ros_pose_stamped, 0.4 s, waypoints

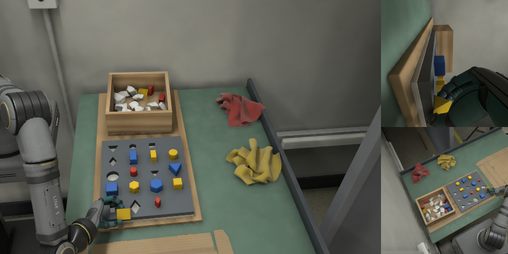R 364 -253 44, 71 26 -66, 4 91 40, 25, tips 13 20 105, 18 57 105, 4 56 106. Base. Camera 421 -851 897, 15 72 -67, 99 -16 5
pose: {position: {x: 0.3641, y: -0.2535, z: 0.0440}, orientation: {x: 0.096, y: 0.905, z: 0.183, w: 0.372}}
gripper: {position: 0.0246}
thumb: {thumb_x: 0.0126, thumb_y: 0.0198, thumb_z: 0.1047}
index: {index_x: 0.0176, index_y: 0.0574, index_z: 0.1055}
middle: {middle_x: 0.0036, middle_y: 0.0565, middle_z: 0.1056}
base: {forward: 0.0000, left: 0.0000, turn_left: 0.000}

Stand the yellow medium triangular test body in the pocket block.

pose: {position: {x: 0.3644, y: -0.2537, z: 0.0462}, orientation: {x: 0.096, y: 0.905, z: 0.183, w: 0.372}}
gripper: {position: 0.0078}
thumb: {thumb_x: 0.0136, thumb_y: 0.0282, thumb_z: 0.1027}
index: {index_x: 0.0176, index_y: 0.0514, index_z: 0.1044}
middle: {middle_x: 0.0035, middle_y: 0.0538, middle_z: 0.1044}
